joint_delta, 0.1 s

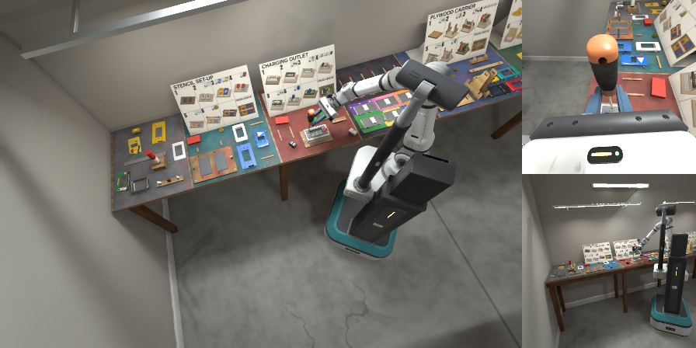R joints -66 11 127 80 54 -131, 84 489 149, -61 59 -53, 69 73 2, 25. Torso joints 372. Base. Camera -715 314 1226, 36 25 -90, 40 -91 -9

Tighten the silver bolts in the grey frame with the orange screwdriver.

R509500468441543534475 B500500500
